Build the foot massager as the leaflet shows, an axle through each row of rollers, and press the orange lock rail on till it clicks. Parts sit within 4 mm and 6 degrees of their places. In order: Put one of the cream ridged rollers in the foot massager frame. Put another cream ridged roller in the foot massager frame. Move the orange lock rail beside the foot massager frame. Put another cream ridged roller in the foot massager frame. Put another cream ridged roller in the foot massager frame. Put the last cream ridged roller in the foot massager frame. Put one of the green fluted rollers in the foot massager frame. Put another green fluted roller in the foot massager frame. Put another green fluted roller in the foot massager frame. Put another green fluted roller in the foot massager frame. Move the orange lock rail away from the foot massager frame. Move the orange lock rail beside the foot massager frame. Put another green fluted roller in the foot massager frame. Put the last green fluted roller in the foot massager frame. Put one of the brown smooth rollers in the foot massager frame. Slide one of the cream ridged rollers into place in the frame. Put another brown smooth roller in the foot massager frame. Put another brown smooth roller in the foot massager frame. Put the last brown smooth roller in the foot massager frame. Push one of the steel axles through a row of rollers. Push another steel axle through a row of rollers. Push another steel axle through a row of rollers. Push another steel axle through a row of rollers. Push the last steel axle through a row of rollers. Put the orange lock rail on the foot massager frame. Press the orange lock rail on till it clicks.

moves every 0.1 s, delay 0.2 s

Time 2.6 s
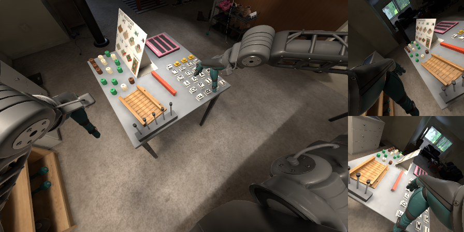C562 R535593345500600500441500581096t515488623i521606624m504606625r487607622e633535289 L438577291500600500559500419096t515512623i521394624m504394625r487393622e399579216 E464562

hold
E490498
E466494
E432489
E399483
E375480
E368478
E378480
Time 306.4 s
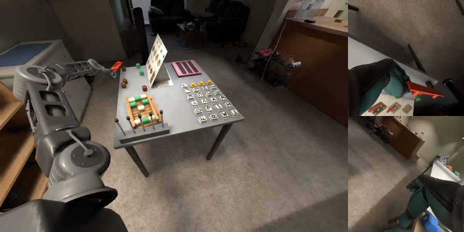C549 R601597178500600500590500544096t515488623i521606624m504606625r487607622e528539092 L385609461512509599490401510000t515461624i524447626m506447625r489457555e391553331 E563549

L482499494 B500500489
L487500496500498500500 B500500492
L492500497 B500500495
L497500499
hold
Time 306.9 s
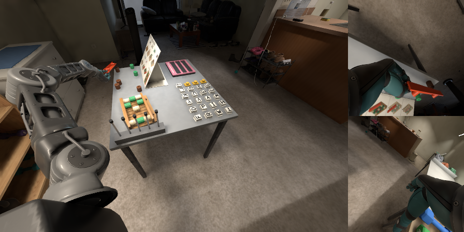C549 R601599179500600500589500545096t515488623i521606624m504606625r487607622e529541092 L372612456507509599489401510000t515461624i524447626m506447625r489457555e386556327 E563549

hold
hold
hold
L501499501499499499500
L503499502498497497500
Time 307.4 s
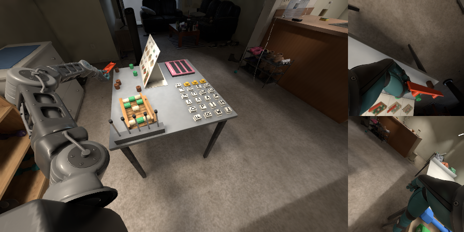C549 R601599180500600500589500545096t515488623i521606624m504606625r487607622e529541092 L371612456507509599489401510000t515461624i524447626m506447625r489457555e386556327 E563549

L504498504497497496500e504501505
L505498504497497496500e504503505
L504498504497497496500e505503506
L504499504497496496500e507501507
L503497504497496496500e506500507
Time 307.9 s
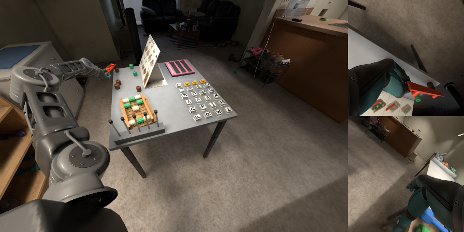C549 R601600180500600500589500545096t515488623i521606624m504606625r487607622e529541092 L373612457503514599483402514000t515461624i524447626m506447625r489457555e388556329 E563549

L504499504497497496500t504465481i494520490
L504498503497497497500
L503499502496497497500
L501498502496499498500
L500499501496500498500
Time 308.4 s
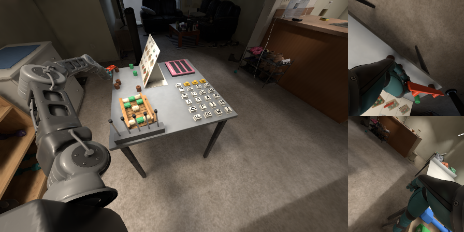C549 R601599179500600500589500545096t515488623i521606624m504606625r487607622e529541092 L374611459497521598475405519000t515461624i525448626m506447625r489457555e392556332 E563549

L500498501496501499500
L500499500496501499500e503508505
L500500501496501499500e504509506
L500499500496500498500e505508506
L500499500496500499500e507507508
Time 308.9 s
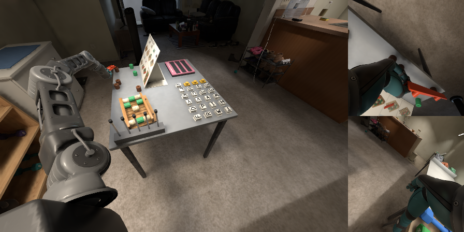C549 R601599180500600500589500545096t515488623i521606624m504606625r487607622e529541092 L375611459499527596473407526000t515461624i525448626m506447625r489457555e394559335 E563549

L500499501496500499500e509508509
L500498501496501499500
L501499500496501499500
L500500498496501499500
L499498496496501499500
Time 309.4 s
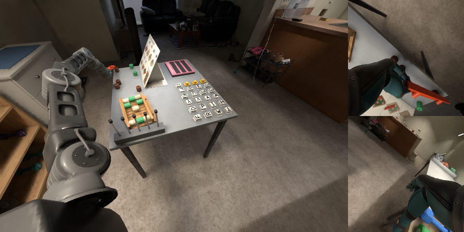C549 R601599180500600500589500545096t515488623i521606624m504606625r487607622e529541092 L375611459501534594471410533000t515461624i525448625m506447625r489457555e398563338 E563549

L500498493497503498500
L500497491498503498500
L499496489499504499500m499517489
L500497489498504499500
L499497489498504499500
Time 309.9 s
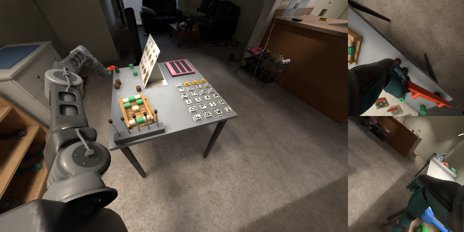C549 R601599180500600500589500545096t515488623i521606624m504606625r487607622e529541092 L375610456505539592470413539000t515461623i525448625m506446625r489457555e399564339 E563549

L499498490499504499500
L498498491499505500500
L498498491499505501500
L498498492499505501500
L498498493499504501500
